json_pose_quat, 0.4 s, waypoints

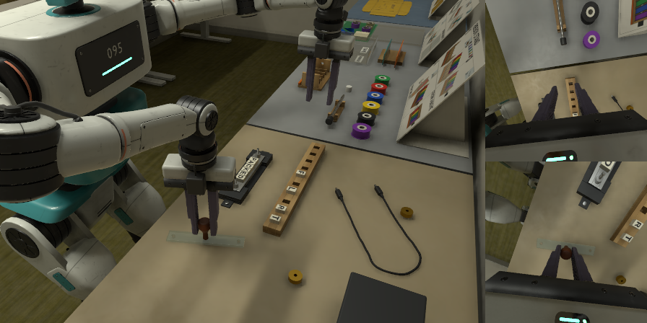R 380 -112 40, 1 0 -100, 97 25 0, 26. L 515 331 156, 0 0 -100, 100 -7 0, 44. Base. Camera 661 -628 613, -29 77 -57, 94 35 0
{"right": {"position": [0.380, -0.112, 0.040], "rotation": [0.004, 0.612, 0.791, 0.000], "gripper": 0.026}, "left": {"position": [0.515, 0.331, 0.156], "rotation": [0.001, -0.731, -0.682, -0.001], "gripper": 0.044}, "base": [0.000, 0.000, 0.000]}

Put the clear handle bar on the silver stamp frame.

{"right": {"position": [0.379, -0.111, 0.065], "rotation": [0.003, 0.595, 0.804, -0.002], "gripper": 0.020}}
